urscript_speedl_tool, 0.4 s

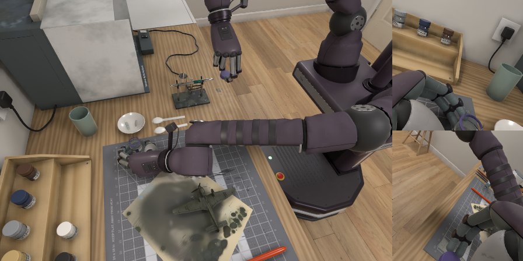R 105 464 577, 0 100 0, 34 0 -94, 27, tips 15 20 139, 24 62 140, 6 63 140, -9 37 58, -23 36 52. L -178 604 383, -42 55 72, 86 0 50, 31, tips 15 -17 140, 24 -63 140, 5 -62 141, -9 -34 59, -22 -34 54. Camera 634, 2 80 60, 100 -2 0

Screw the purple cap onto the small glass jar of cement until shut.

speedl(in_tool([-0.001, 0.002, 0.001, 0.00, 0.00, -0.02]), a=5) # right
rq_move(228) # right
set_thumb([0.000, 0.000, 0.000]) # right
set_index([0.000, 0.000, 0.000]) # right
set_middle([0.000, 0.000, 0.000]) # right
set_ring([0.000, 0.000, 0.000]) # right
set_little([0.000, 0.000, 0.000]) # right
speedl(in_tool([0.056, 0.112, -0.100, -0.06, 0.00, 0.05]), a=5) # left
rq_move(220) # left
set_thumb([0.000, 0.000, 0.000]) # left
set_index([0.000, 0.000, 0.000]) # left
set_middle([0.000, 0.000, 0.000]) # left
set_ring([-0.003, -0.005, -0.004]) # left
set_little([-0.003, -0.002, -0.001]) # left
